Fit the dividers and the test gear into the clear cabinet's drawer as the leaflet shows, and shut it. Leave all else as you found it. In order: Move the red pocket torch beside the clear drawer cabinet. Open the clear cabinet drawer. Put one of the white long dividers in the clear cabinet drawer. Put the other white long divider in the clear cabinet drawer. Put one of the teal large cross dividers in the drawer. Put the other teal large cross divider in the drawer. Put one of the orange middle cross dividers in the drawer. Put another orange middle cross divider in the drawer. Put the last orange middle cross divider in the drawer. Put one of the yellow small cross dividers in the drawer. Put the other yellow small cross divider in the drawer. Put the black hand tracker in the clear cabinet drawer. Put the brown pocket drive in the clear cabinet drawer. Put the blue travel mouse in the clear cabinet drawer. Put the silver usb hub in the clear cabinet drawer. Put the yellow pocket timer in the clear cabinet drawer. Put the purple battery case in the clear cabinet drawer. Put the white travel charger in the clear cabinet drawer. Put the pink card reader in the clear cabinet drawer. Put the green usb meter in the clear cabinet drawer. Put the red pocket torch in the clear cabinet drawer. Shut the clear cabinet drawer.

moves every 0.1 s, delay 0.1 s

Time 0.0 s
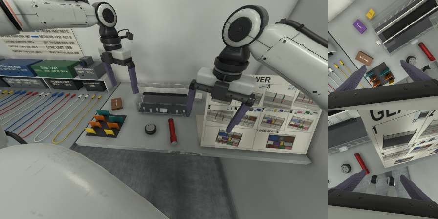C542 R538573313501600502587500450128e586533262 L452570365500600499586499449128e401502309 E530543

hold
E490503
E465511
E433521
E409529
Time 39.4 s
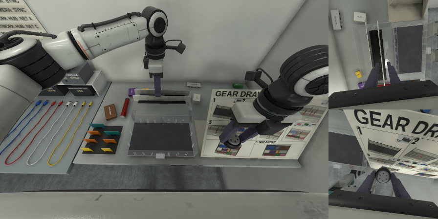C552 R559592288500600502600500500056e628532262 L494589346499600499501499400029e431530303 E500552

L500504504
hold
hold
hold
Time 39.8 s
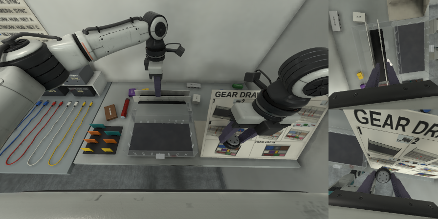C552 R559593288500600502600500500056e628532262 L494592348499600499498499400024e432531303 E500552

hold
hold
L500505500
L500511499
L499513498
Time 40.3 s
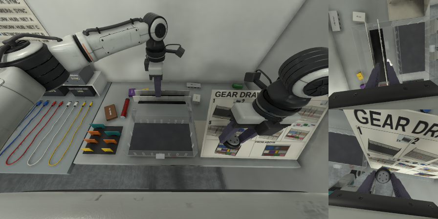C552 R559592288500600502600500500056e628532262 L494593348499600499498499400024e432531303 E500552

L499512498
L500511499
L500510500
L500510500
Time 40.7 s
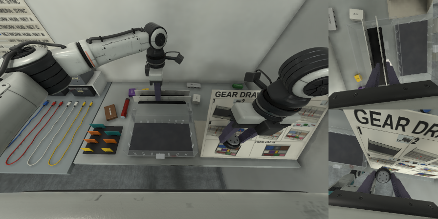C552 R559592288500600502600500500056e628532262 L493599347499600499498499400024e431534303 E500552

L500510499
hold
L500501500
hold
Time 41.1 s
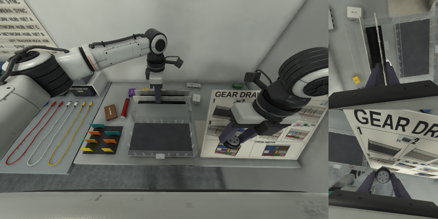C552 R559592288500600502600500500056e628532262 L493602347499600499498499400024e431536303 E500552

L500500501500500500476
hold
hold
hold
hold
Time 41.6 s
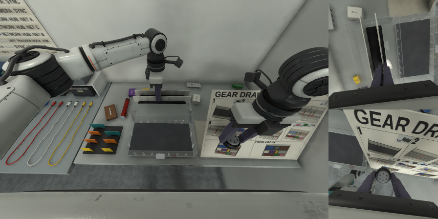C552 R559592288500600502600500500056e628532262 L493602347499600499498499400002e431536303 E500552

hold
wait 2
L500496500
L500492500
L500490500
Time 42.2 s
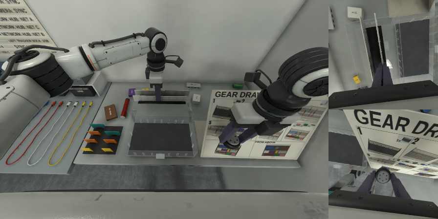C552 R559592288500600502600500500056e628532262 L493601347499600499498499400002e431536303 E500552

L500490499
L500489495
L500489488
L499492477
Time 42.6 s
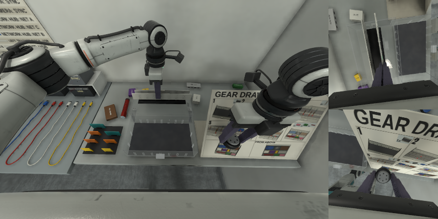C552 R559592288500600502600500500056e628532262 L493596345499600499498499400002e431534303 E500552

L499497467e482497497
L499501461
L499502458
L499503457
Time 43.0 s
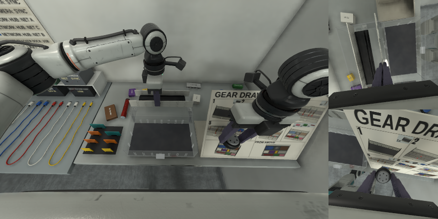C552 R559593288500600502600500500056e628532262 L493595331499600500498500400002e423533302 E500552

L499503457
L499504459e490500498
L499505461
L500506463
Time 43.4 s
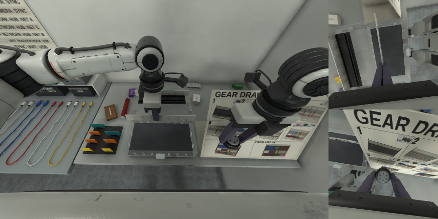C552 R559592288500600502600500500056e628532262 L492596312499600500498500400002e418534301 E500552

L500508465
L500510469
L500510474
L500509484
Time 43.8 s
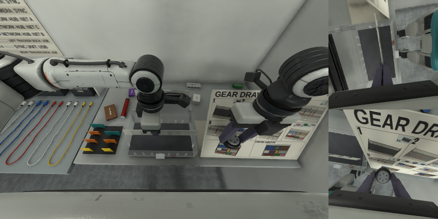C552 R559592288500600502600500500056e628532262 L492600298499600499498499400002e416536300 E500552

L500507493
L500506498
L500505499
L500503500
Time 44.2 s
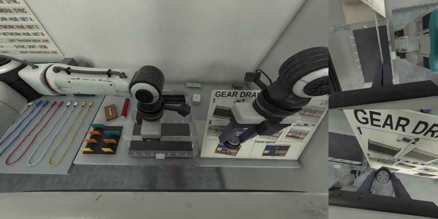C552 R559592288500600502600500500056e628532262 L492603295499600499498499400002e417538300 E500552

hold
hold
L500502500
L500504500
L500504500
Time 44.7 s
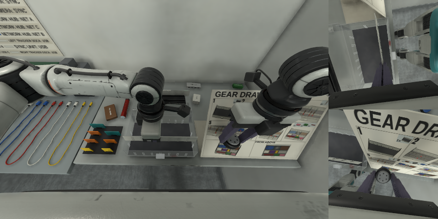C552 R559592288500600502600500500056e628532262 L492604295499600499498499400002e416539300 E500552

L500504500
L500505500
L500505500
hold
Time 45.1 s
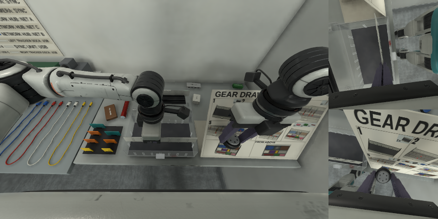C552 R559592288500600502600500500056e628532262 L492606295499600499498499400002e416540300 E500552

L500501500
hold
hold
L500502500
L500505500
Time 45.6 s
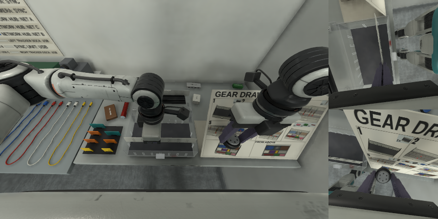C552 R559592288500600502600500500056e628532262 L492607295499600499498499400002e416540300 E500552

L500506500
L500505500
L500505500
L500505501
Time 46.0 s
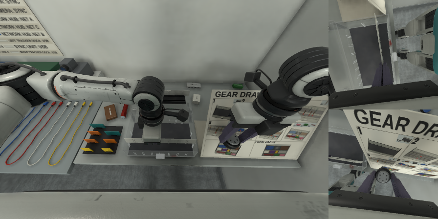C552 R559592288500600502600500500056e628532262 L492609294499600499498499400002e416541300 E500552

L500504500
hold
L500500500
hold
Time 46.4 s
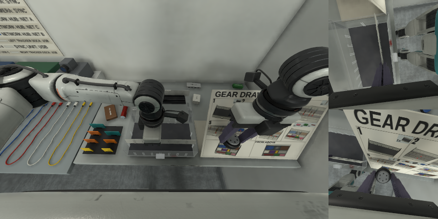C552 R559592288500600502600500500056e628532262 L492611295499600499498499400002e416542300 E500552

hold
L500500500500501500500
L500502500
L500503500
L500503500
L500503500
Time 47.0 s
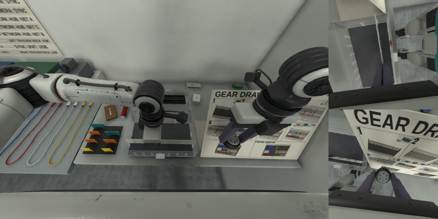C552 R559592288500600502600500500056e628532262 L492612295499600499497499400002e417543300 E500552

L500503500
L500503500
L500504500
hold
hold
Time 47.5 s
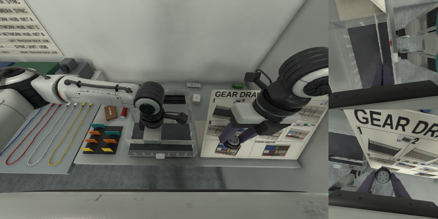C552 R559592288500600502600500500056e628532262 L492613295499600499497499400002e417543300 E500552

L500503500
L500502500
hold
L500501499500499500500
hold
L500501500
hold
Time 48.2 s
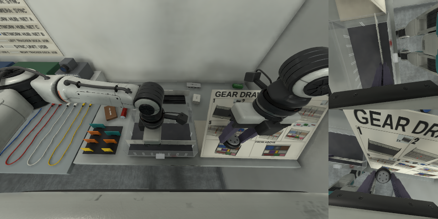C552 R559592288500600502600500500056e628532262 L492613294499600499498499400002e416543300 E500552

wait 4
L499501501
L499501501500499500500
hold
hold
hold
L500502500
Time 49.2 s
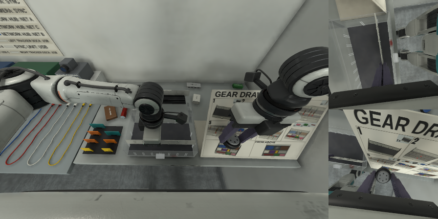C552 R559592288500600502600500500056e628532262 L492613295499600499498499400002e416544300 E500552

L500503500
L500503500
hold
hold
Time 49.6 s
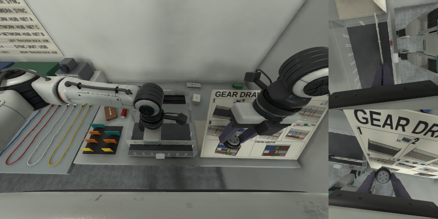C552 R559592288500600502600500500056e628532262 L492614295499600499498499400002e416544300 E500552

hold
L500504500
L500507500
L500509501
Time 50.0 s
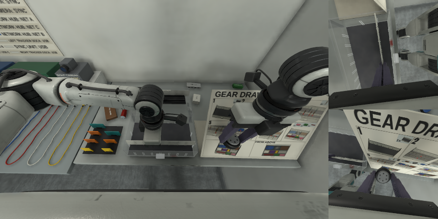C552 R559592288500600502600500500056e628532262 L492615295499600499498499400002e416545299 E500552

L500509501e501501500
L499509500
L500508501
L500507501
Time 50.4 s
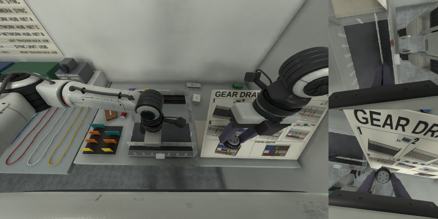C552 R559592288500600502600500500056e628532262 L492619295500600499498499400002e416546299 E500552

L500505500
L500504500
L500504500
L500505500
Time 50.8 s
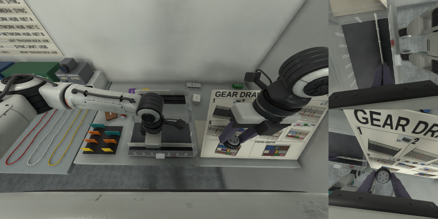C552 R559592288500600502600500500056e628532262 L492621295499600499498499400002e416547299 E500552

L500505500
L500506500500499500500
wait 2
L500503500
L500500500
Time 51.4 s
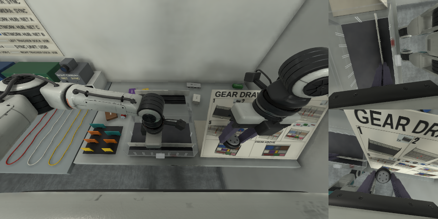C552 R559592288500600502600500500056e628532262 L492622295499600499498499400002e417547299 E500552

L500499500
hold
L500498500
L500497500
hold
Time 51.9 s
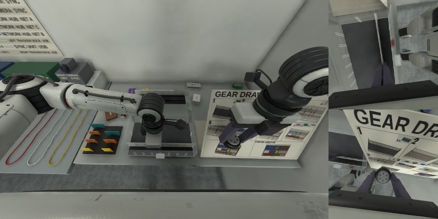C552 R559592288500600502600500500056e628532262 L492621295499600499498499400002e417547299 E500552

hold
hold
L500502500
L500504500
L500506500
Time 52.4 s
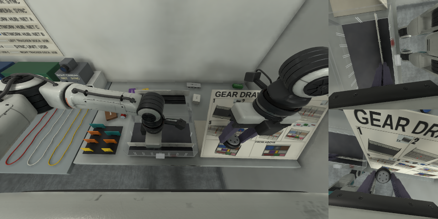C552 R559592288500600502600500500056e628532262 L492621295499600499498499400002e417547299 E500552

L500506500
L500508500
L500510500
L500513500
L500515500
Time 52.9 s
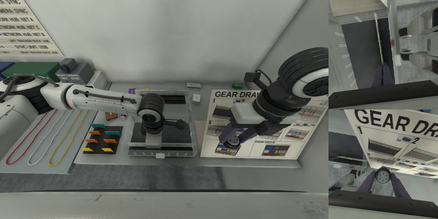C552 R559592288500600502600500500056e628532262 L492622295499600499498499400002e417548300 E500552

hold
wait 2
L499512500
L499508500
L500504500
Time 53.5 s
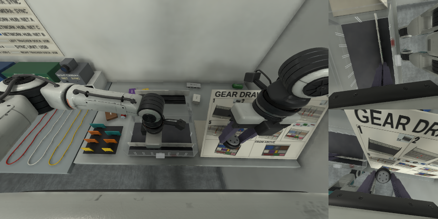C552 R559592288500600502600500500056e628532262 L492622295499600499498499400002e417548300 E500552

L500501500
L500499500
hold
L500498500
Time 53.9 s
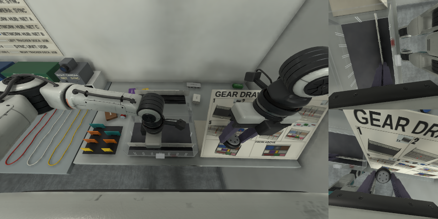C552 R559592288500600502600500500056e628532262 L492621295499600499498499400002e417548299 E500552

L500497500
hold
hold
hold
L500502500
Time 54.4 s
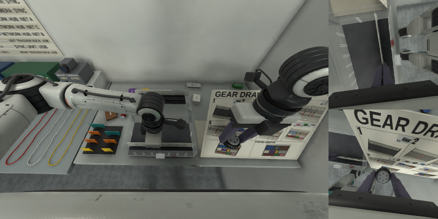C552 R559592288500600502600500500056e628532262 L492621295499600499498499400002e417547299 E500552

L500503500
L500504500
L500503500
L500502500
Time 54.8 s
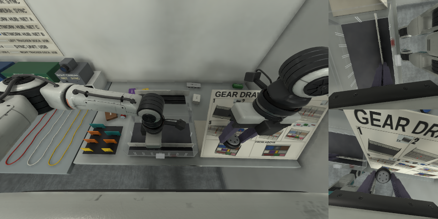C552 R559592288500600502600500500056e628532262 L492622295499600499498499400002e417548299 E500552

hold
hold
L500502500500500500518
hold
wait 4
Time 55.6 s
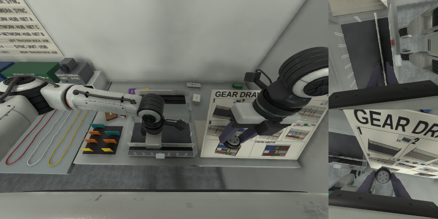C552 R559592288500600502600500500056e628532262 L492622295499600499498499400020e417548299 E500552

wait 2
L500488500
L499476500
L499472502
L500472507
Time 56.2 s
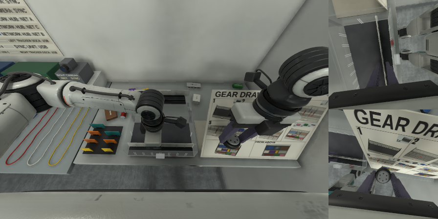C552 R559592288500600502600500500056e628532262 L492617295499600499498499400020e416545299 E500552

L501470514
L500470520e501480502
L501471525500501500500
L501473530
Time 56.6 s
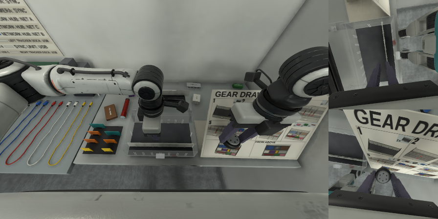C552 R559592288500600502600500500056e628532262 L492603301499600499498499400020e416537300 E500552

L501480534
L500487536
L500493538
L501496540
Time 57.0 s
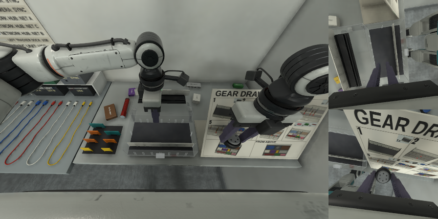C552 R559591288500600502600500500056e628532262 L493594315499600499497499400020e418532301 E500552

L501496541
L501496542e514494503
L500496542
L500497541
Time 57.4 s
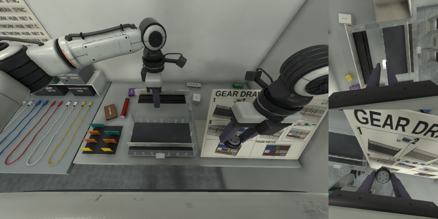C552 R559592288500600502600500500056e628532262 L493592333499600498497498400020e424531302 E500552

L501498538
L501499535
L501503528
L501506522
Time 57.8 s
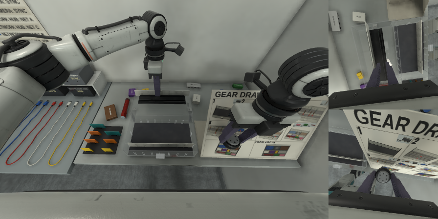C552 R559593288500600502600500500056e628532262 L493592350499600498497498400020e433531303 E500552

L501508516
L500509511
L500510507
L501510504
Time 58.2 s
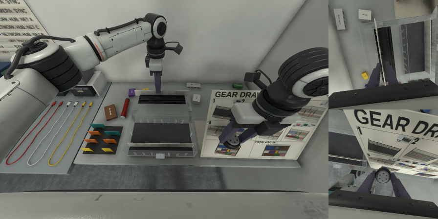C552 R559592288500600502600500500056e628532262 L493595357499600499497499400020e439532304 E500552

L500510502
L500510501
L500510500
L500509499
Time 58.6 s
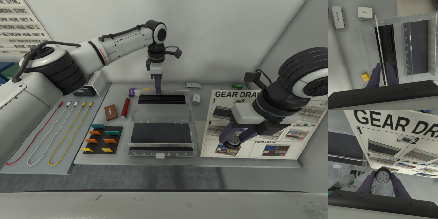C552 R559592288500600502600500500056e628532262 L493599358499600499497499400020e440535304 E500552

hold
L500501500
L500500500
L500500500500500500480
hold
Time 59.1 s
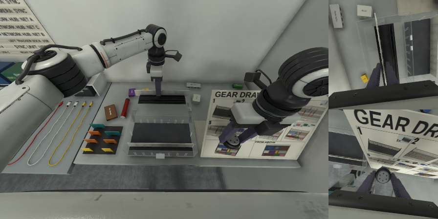C552 R559592288500600502600500500056e628532262 L493602358499600499497499400020e440536304 E500552

hold
hold
hold
hold
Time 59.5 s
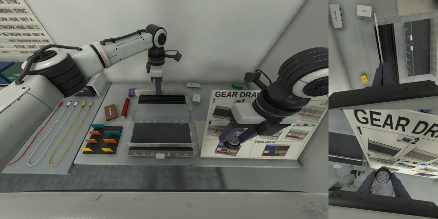C552 R559592288500600502600500500056e628532262 L493602358499600499498499400002e440536304 E500552

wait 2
L500496500
L500493500
L500491500
L500490499
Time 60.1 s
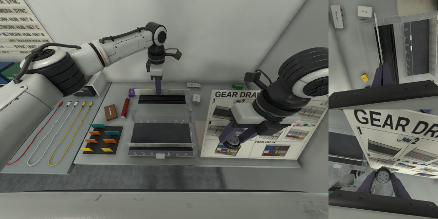C552 R559592288500600502600500500056e628532262 L493600358499600499498499400002e440535304 E500552

Re499500500 L500489495e495491500
L500488489
L499492478
L499497468
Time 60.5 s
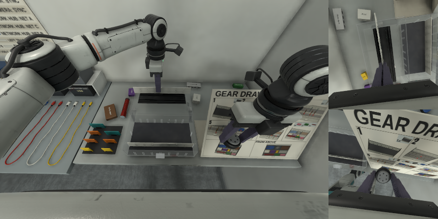C552 R558592288500600502600500500056e628531262 L493594354499600500498500400002e437531304 E500552

L499501462
L499502460
L500502459e481501497
L500503459
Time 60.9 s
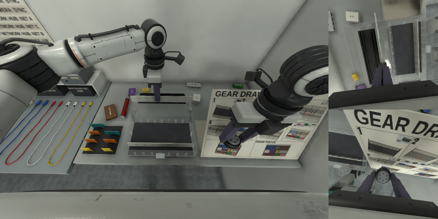C552 R559592288500600502600500500056e628532262 L493595338499600500497500400002e426532303 E500552

L500504460
L499505462
L499507465
L500509468e493503498
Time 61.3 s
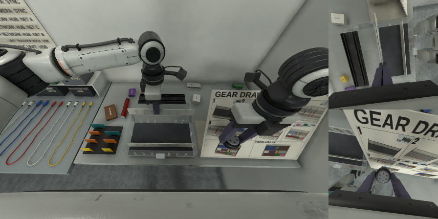C552 R559593288500600502600500500056e628532262 L493597321499600500498500400002e419534301 E500552

L500511472
L500512477
L501510485
L500507493
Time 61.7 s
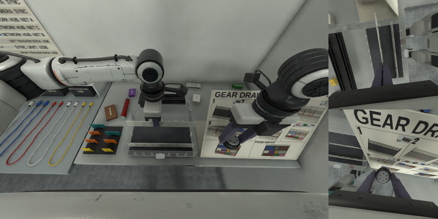C552 R559593288500600502600500500056e628532262 L493602309499600499497499400002e417537300 E500552

L500507498
L500506500
L500504500
hold
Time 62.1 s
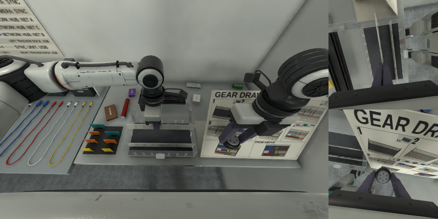C552 R559593288500600502600500500056e628532262 L493605308499600499498499400002e417538300 E500552

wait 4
L499500500
hold
L499502500
L499504500
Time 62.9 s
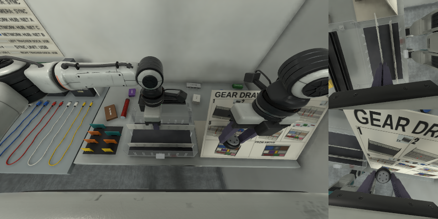C552 R559593288500600502600500500056e628532262 L492605308499600499498499400002e417539300 E500552

L499504500
L499504500
hold
hold
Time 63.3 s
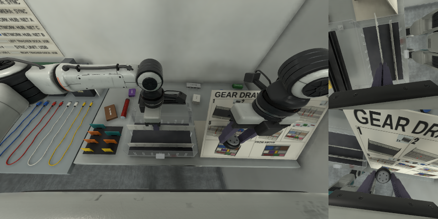C552 R559593288500600502600500500056e628532262 L492607308499600499497499400002e416540300 E500552

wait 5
L498500500
hold
hold
L499501500
L500502500
